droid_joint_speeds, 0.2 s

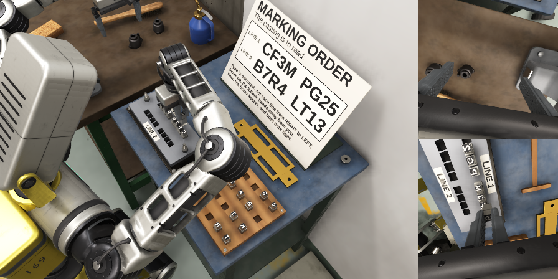R joints 120 14 -107 87 -60 84 -9, 432 -18 99, -1 -1 -100, 97 -24 -1, 12. L joints 121 43 -109 66 -70 102 -82, 518 323 164, 0 0 -100, -97 23 0, 110. Torso joints 356. Base. Camera 52 -487 912, 38 37 -85, 67 -74 -2

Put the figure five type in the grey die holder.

[-0.15, -0.71, 0.11, -0.78, 0.05, 0.11, 0.00, 1.00, 0.00, 0.00, 0.00, 0.00, 0.00, 0.00, 0.00, 0.00, 0.000, 0.000, 0.000, 0.00]
